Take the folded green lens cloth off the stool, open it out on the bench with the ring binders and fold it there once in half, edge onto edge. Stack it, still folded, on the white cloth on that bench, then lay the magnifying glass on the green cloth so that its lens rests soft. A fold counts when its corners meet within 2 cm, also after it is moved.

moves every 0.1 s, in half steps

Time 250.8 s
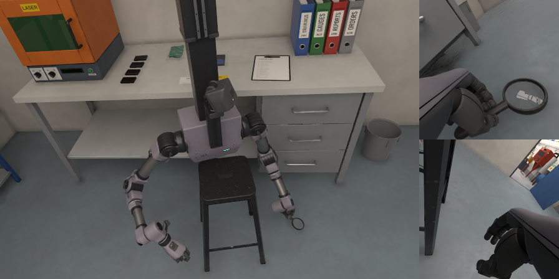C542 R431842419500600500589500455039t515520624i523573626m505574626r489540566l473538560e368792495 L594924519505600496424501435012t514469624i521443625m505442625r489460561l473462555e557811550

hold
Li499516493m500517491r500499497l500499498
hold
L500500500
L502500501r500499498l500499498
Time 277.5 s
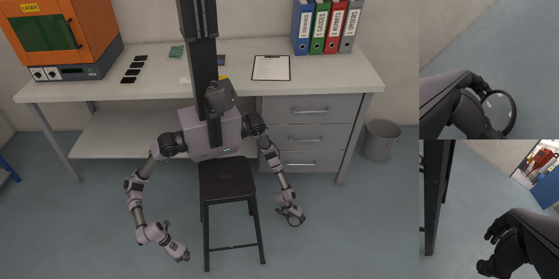C542 R431843419500600500589500455039t515520624i523573626m505574626r489540566l473538560e368792495 L602925510502600499406502533076t515502625i524410625m505412625r488458556l472461551e561807558

hold
hold
L500498500
hold
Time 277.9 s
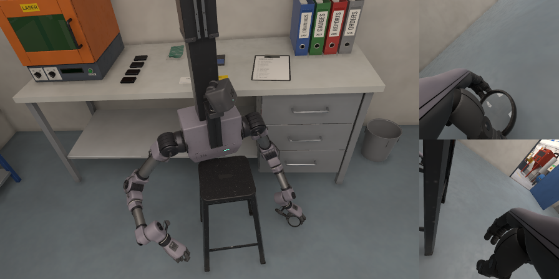C542 R431843419500600500589500455039t515520624i523573626m505574626r489540566l473538560e368792495 L601924510502600499406502533076t515502625i524410625m505412625r488458556l472461551e561807558

hold
hold
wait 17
R500496500 L500496500
R500490500e500490500 L500490500e500490500
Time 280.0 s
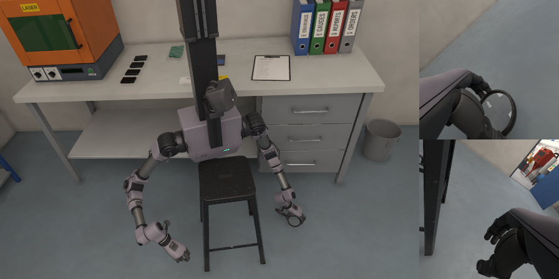C542 R431842419500600500589500455039t515520624i523573626m505574626r489540566l473538560e368791495 L601924510502600499406502533076t515502625i524410625m505412625r488458556l472461551e561807559

R500484500e502482501 L500484500e501482498
R500478500e502476501 L500478500e501476496
R500472500e502472501 L500470500e501470498
R500464500e502464501 L500464500e500464500
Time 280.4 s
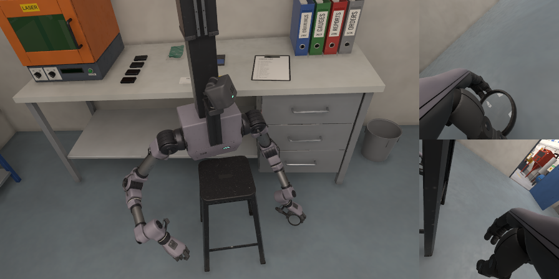C542 R431838419500600500589500455039t515520624i523573626m505574626r489540566l473538560e368787495 L601920510502600499406502533076t515502625i524410625m505412625r488458556l472461551e561802559

R500458500e500460500 L502458501e502458501
R500452500e499456498 L500452500e503454505
R500448500e497452497 L500446500e503452511
R500452500e497454497 L500450500e502454507
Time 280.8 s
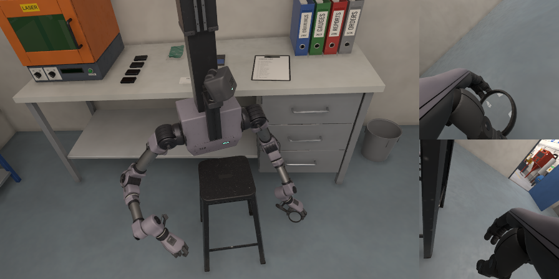C542 R431828418500600500589500455039t515520624i523573626m505574626r489540566l473538560e367777494 L601910510502600499406502533076t515502625i524410625m505412625r488458556l472461551e561793560

R500454500e498456499 L500454500e501456502
R502454501e500456500 L502454501e501456502
R502456501e500456500 L502454499e502456501
R500458500e500458500 L501456498e500456500
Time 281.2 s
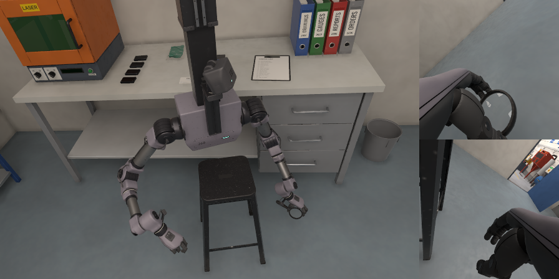C542 R431818419500600500589500455039t515520624i523573626m505574626r489540566l473538560e367768494 L602900510502600499406502533076t515502625i524410625m505412625r488458556l472461551e561783560

R500460500e502458501 L500460500t503464498m500517498r500499500l500499499e499458496
R500458500e502458501 L500458500e501456498
R500456500e500456500 L500456500e502456501
R500458500e500458500 L500458500e500458500
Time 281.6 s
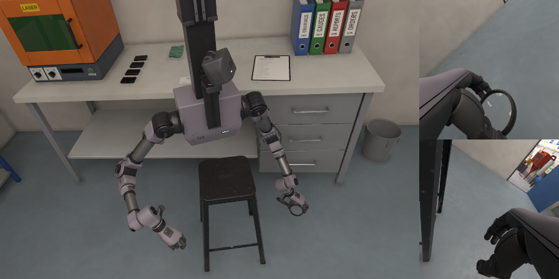C542 R431809419500600500589500455039t515520624i523573626m505574626r489540566l473538560e367759494 L601891510502600499406502533076t515501625i524410625m505411625r488457556l472460550e561774560

R500456500e500458500 L500456500e501458502
R500458500e500458500 L500456500e502456501
R500458500e502458501 L500458500e501458498
R500458500e500458500 L500456500e500456500
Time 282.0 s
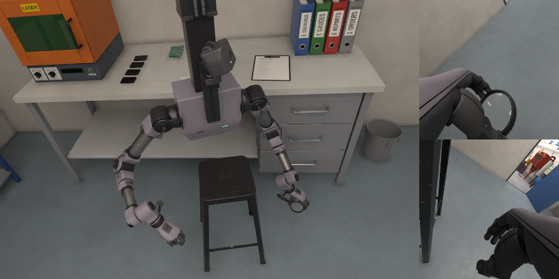C542 R431800419500600500589500455039t515520624i523573626m505574626r489540566l473538560e367750494 L601882510502600499406502533076t515501625i524410625m505411625r488457556l472460550e561765560

R500456500e500456500 L500456500e502456501
R500458500e502458501 L502458501e501458498
R500456500e500456500 L500456500e502456501
R500458500e500458500 L500456500e500458500
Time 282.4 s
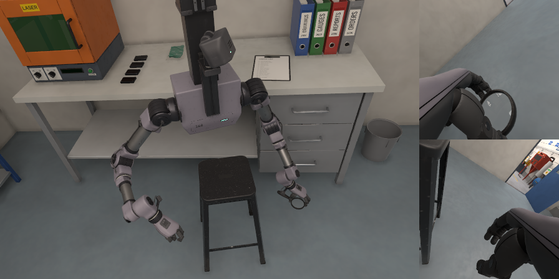C542 R431791419500600500589500455039t515520624i523573626m505574626r489540566l473538560e367740494 L601873510502600499406502533076t515501625i524410625m505411625r488457556l472460550e561756560

R500458500e502458501 L500458500e500458500
R500456500e500458500 L500456500e502456501
R500456500e500458500 L500456500e500456500
R500456500e500456500 L500456500e502456501
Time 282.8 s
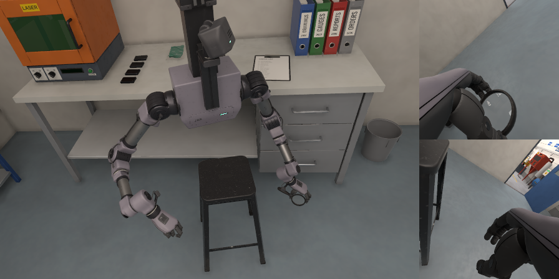C542 R431781419500600500589500455039t515520624i523573626m505574626r489540566l473538560e367731494 L601863510502600499406502533076t515501625i524410625m505411625r488457556l472460550e561747560

R502458501e502458501 L500458500e501458498
R502458501e500458500 L500456500e502456501
R500458500e502458501 L500458500e501458498
R500458500e500456500 L502458501e501456498
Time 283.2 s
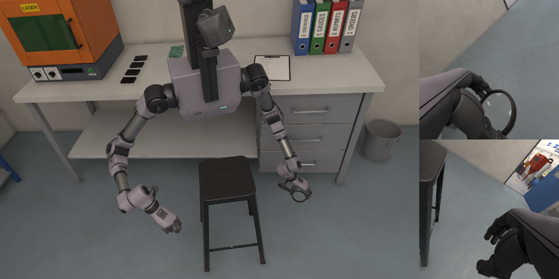C542 R431772419500600500589500455039t515520624i523573626m505574626r489540566l473538560e367722494 L601854510502600499406502533076t515501625i524410625m505411625r488457556l472460550e561738560

R500458500e500458500 L501458498e501458498
R500458500e500458500 L500456500e501458502
R500458500e500458500 L500458500e499458502
R500458500e500458500 L499458502e501458502
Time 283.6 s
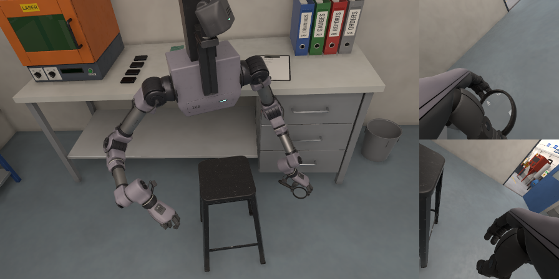C542 R431764419500600500589500455039t515520624i523573626m505574626r489540566l473538560e367713494 L602846510502600499406502533076t515501625i524410625m505411625r488457556l472460550e561729560

R500456500e500458500 L500456500e501456502
R501456498e500456500 L500456500e502456501
R500458500e502458501 L501458498e501458498
R500458500e500458500 L501458498e500458500
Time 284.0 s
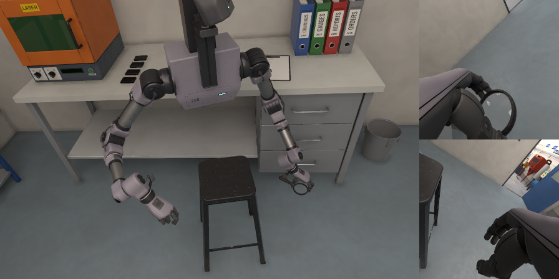C542 R431754418500600500589500455039t515520624i523573626m505574626r489540566l473538560e367704494 L601837510502600499406502533076t515501625i524410625m505411625r488457556l472460550e561720560

R500460500e500458500 L500458500e502458501
R500460500e502460501 L499460502e501458498
R500464500e504462501 L502464501e500460494
R500470500e505464503 L500470500e499464487
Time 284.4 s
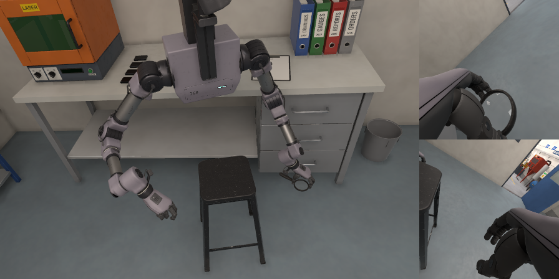C542 R431746419500600500589500455039t515520624i523573626m505574626r489540566l473538560e367696494 L602828510502600499406502533076t515501625i524410625m505411625r488457556l472460550e561711559

R500478500e505474503 L500476500e498472491
R500484500e502482501 L500482500t502466498i499519499m500518497e499482498
R500492500 L500490500e499492502
hold
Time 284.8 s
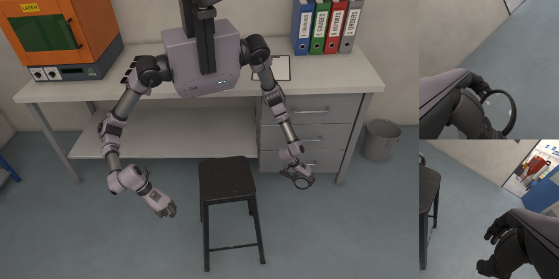C542 R431743419500600500589500455039t515520624i523573626m505574626r489540566l473538560e368692495 L602825510502600499406502533076t515502625i524410625m505412625r488457556l472460550e561707558

hold
R500496500 L500496500
R500490500e498490499 L500490500e501490502
R500480500e500480500 L500480500e500480500
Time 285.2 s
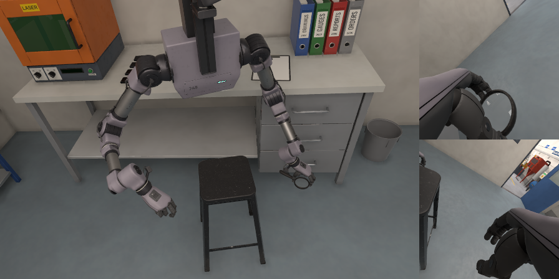C542 R431741419500600500589500455039t515520624i523573626m505574626r489540566l473538560e368691495 L602823510502600499406502533076t515502625i524410625m505412625r488457556l472460550e561707559

R500470500e500470500 L500470500e501470498
R500462500e500462500 L500462500e500462500
R500454500e498456499 L500454500e503456505
R500446500e495450497 L500444500e505450514
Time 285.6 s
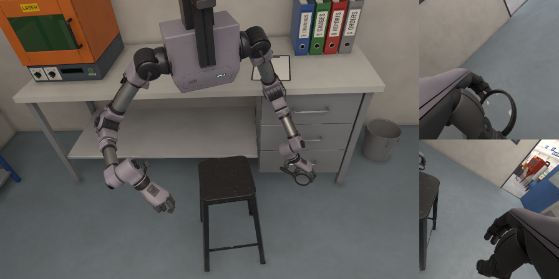C542 R431733419500600500589500455039t515520624i523573626m505574626r489540566l473538560e368683495 L601815510502600499406502533076t515502625i524410625m505412625r488457556l472460550e561699559

R500446500e495452497 L500446500e503452511
R500452500e498456499 L500452500e503454505
R500458500e500458500 L502458501e502458501
R502460501e502460501 L502458501e501458498
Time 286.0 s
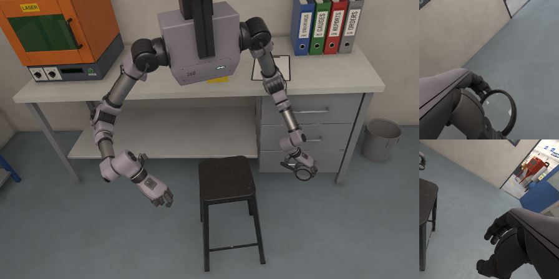C542 R431723418500600500589500455039t515520624i523573626m505574626r489540566l473538560e367674494 L602805510502600499406502533076t515502625i524410625m505412625r488457556l472460550e561689560

R502460501e502458501 L500458500e501458498
R500458500e500458500 L500456500e500458500
R498456499e500456500 L500456500e500456500
R500458500e500458500 L500458500e501458498
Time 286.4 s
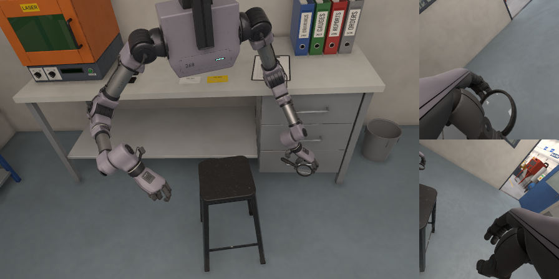C542 R431714418500600500589500455039t515520624i523573626m505574626r489540566l473538560e367664494 L601796510502600499406502533076t515502625i524410625m505412625r488457556l472460550e561680560

R502456501e500458500 L501456498e500456500
R500458500e500458500 L500458500e501458498
R500458500e500456500 L500458500e500456500
R500458500e500458500 L500456500e500456500
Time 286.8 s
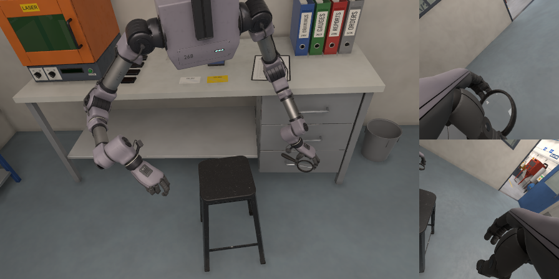C542 R431705419500600500589500455039t515520624i523573626m505574626r489540566l473538560e367656494 L601787510502600499406502533076t515502625i524410625m505412625r488457556l472460550e561671560

R500456500e500456500 L500456500e502456501
R500456500e500456500 L502456501e501456502
R500458500e500458500 L500458500e500458500
R500456500e500458500 L500456500e500456500
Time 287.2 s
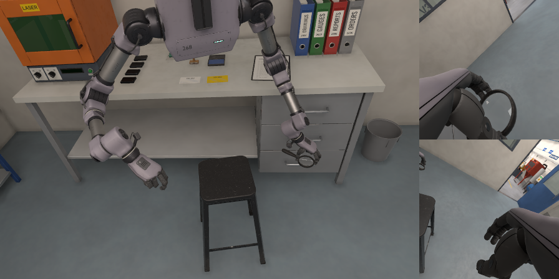C542 R431696419500600500589500455039t515520624i523573626m505574626r489540566l473538560e367647494 L602778510502600499406502533076t515502625i524410625m505412625r488457556l472460550e561662560

R500458500e502458501 L500458500e500456500
R500458500e500458500 L500458500e500458500
R500462500e502460501 L500460500e501460498
R500468500e505464503 L500468500e499462489
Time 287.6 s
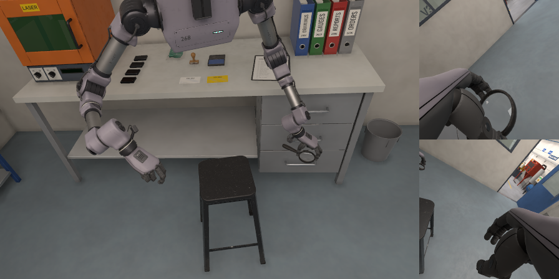C542 R431687419500600500589500455039t515520624i523573626m505574626r489540566l473538560e367638494 L602769510502600499406502533076t515502625i524410625m505412625r488457556l472460550e561653560

R500480500e507474504 L500478500e497472487
R500490500
R500498500
hold
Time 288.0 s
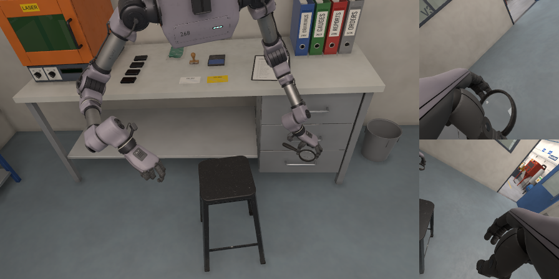C542 R431686419500600500589500455039t515520624i523573626m505574626r489540566l473538560e368634495 L601768510502600499406502533076t515502625i524410625m505412625r488457556l472460550e561650558

hold
hold
L496488478500498500500
L492478454
L488466428500496500500
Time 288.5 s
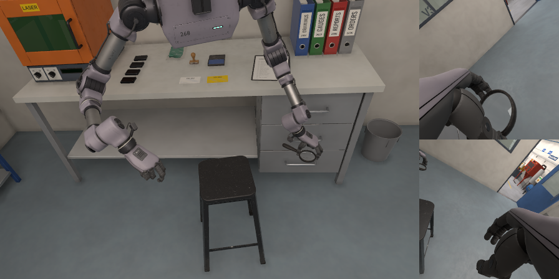C542 R431685419500600500589500455039t515520624i523573626m505574626r489540566l473538560e368634495 L601765505502600499405502532076t515502625i524410625m505412625r488457556l472460550e561650558

L489460418500494500500
L486454411500494500500
L484450413500494500500
L482444414499494502500
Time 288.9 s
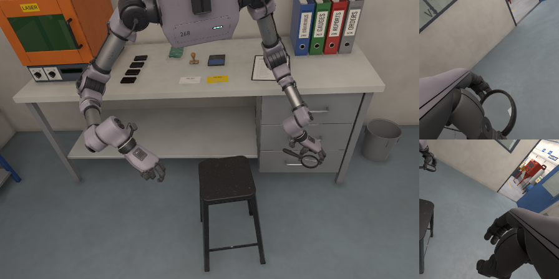C542 R431685418500600500589500455039t515520624i523573626m505574626r489540566l473538560e368634495 L598756488502600499404502528076t515502625i524410625m505412625r488457556l472460550e560652554

L482442421501494502500
L482434421500494500500
L480432426500494500500
L479430432500494500500
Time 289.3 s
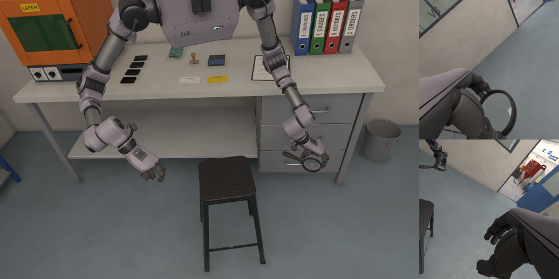C542 R431685418500600500589500455039t515520624i523573626m505574626r489540566l473538560e368634495 L594743471502600499403502523076t515502625i524410625m505412625r488457556l472460550e558653549

L478426436500494500500
L475422439500494500500
L474418443500494500500
L472414449500494500500
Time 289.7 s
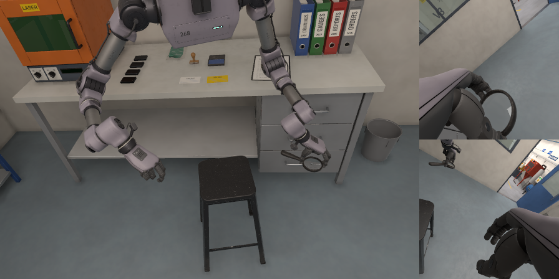C542 R431685419500600500589500455039t515520624i523573626m505574626r489540566l473538560e368634495 L589726458502600499402502519076t515502625i524410625m505412625r488457556l472460550e556655543

L473416455502494501500
L469412461502494501500
L466412464500494500500
L464410472500492500500
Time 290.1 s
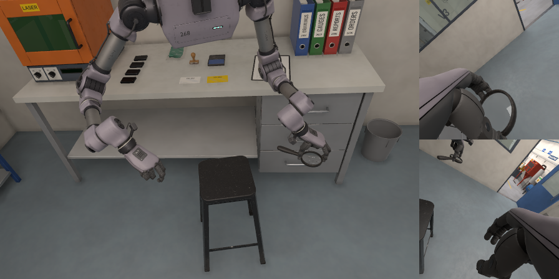C542 R431685418500600500589500455039t515520624i523573626m505574626r489540566l473538560e368634495 L582708450502600500401502515076t515502625i524410625m505412625r488457556l472460550e551656537

L464410478500492500500
L461408483500492500500
L462414488500494500500
L465426493502494501500
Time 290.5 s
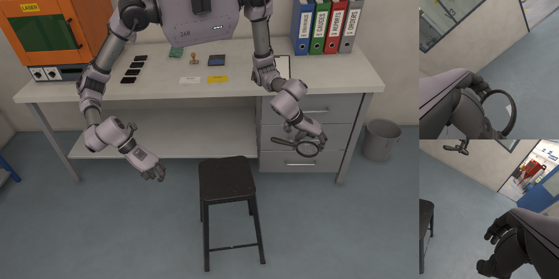C542 R431685418500600500589500455039t515520624i523573626m505574626r489540566l473538560e368634495 L574689446502600499400502509076t515502625i524410625m505412625r488457556l472460550e543658531

L472444495502496501500
L485466496
hold
hold
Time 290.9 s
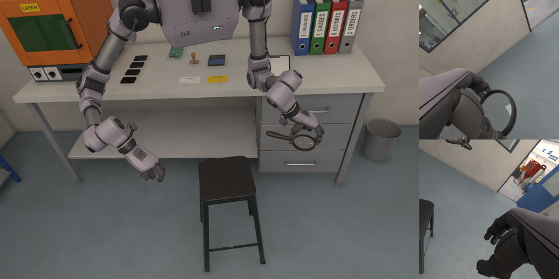C542 R431685418500600500589500455039t515520624i523573626m505574626r489540566l473538560e368634495 L570681446502600500400502507076t515502625i524410625m505412625r488457556l472460550e538658527

hold
hold
B499500503
B497501507
B495502512
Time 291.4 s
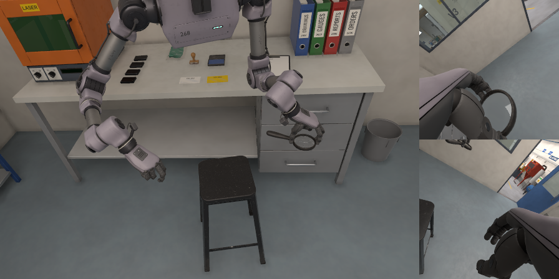C542 R432685418500600500590500456039t515520624i523573626m505574626r489540566l473538560e368634494 L571681447502600500400502507076t515502625i524410625m505412625r488457556l472460550e538658528

B493503518
B491503523
B489504528
B487505533
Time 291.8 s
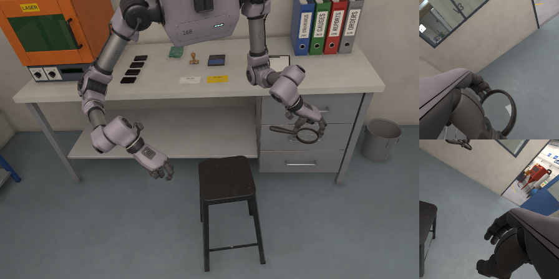C542 R439685419500600500592500462039t515520624i523573626m505574626r489540566l473538560e371634491 L577681457502600500400502500076t515502625i524410625m505412625r488457556l472460550e539658536

B486505537
B484506542
B482506547
B480507552
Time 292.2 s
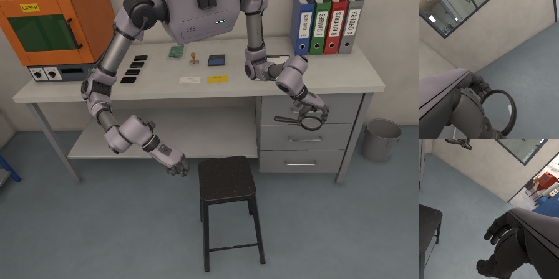C542 R453685423500600500596500473039t515520624i523573626m505574626r489540566l473538560e377634485 L585681476502600500401502488076t515502625i524410625m505412625r488457556l472460550e538658550

L499500502 B478507556
B477508559
B475508564
B474508567
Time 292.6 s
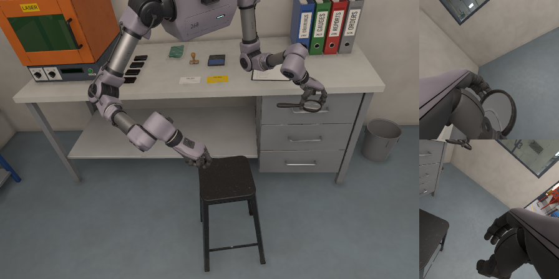C542 R472685430500600500600500490039t515520624i523573626m505574626r489540566l473538560e386634479 L593681506501600501404502471076t515502625i524410625m505412625r488457556l472460550e533658570

B472509571
B472509573
B470509576
B469509580
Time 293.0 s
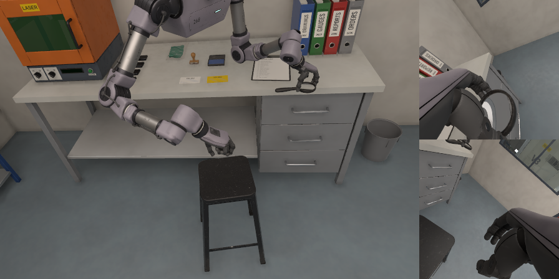C542 R493685444500600500599500511039t515520624i523573626m505574626r489540566l473538560e399634473 L595681543501600501413502452076t515502625i524410625m505412625r488457556l472460550e523658594

B467510583
B467510584
B467510585
Lt503466499i499518500m499517498 B466510588
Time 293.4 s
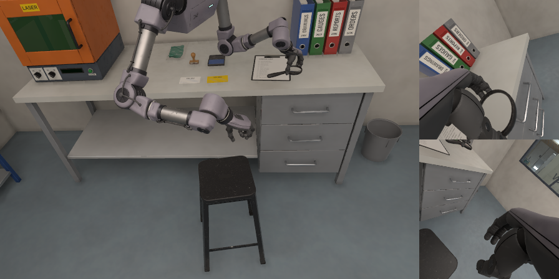C542 R513685464500600500594500535039t515520624i523573626m505574626r489540566l473538560e415634470 L588681585501600501427501432076t515502625i524410625m505412625r488457556l472460550e506658617

B465511589
B466511587
B465511589
B465510590
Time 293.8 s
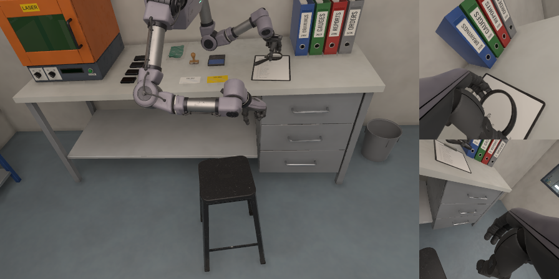C542 R529685491500600500581500559039t515520624i523573626m505574626r489540566l473538560e432634471 L569681628501600501447501415076t515502625i524410626m505412626r488457556l472460550e482658637

B466510588
B465510590
B465511590
B465511588
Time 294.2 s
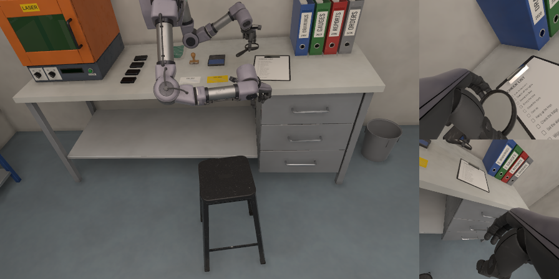C542 R536685521500600500563500578039t515520624i523573626m505574626r489540566l473538560e448634476 L540681663500600501471501404076t515502625i524410626m505412626r488457556l472460550e453658649

B466510585
B467510583
B468510583
B470510579
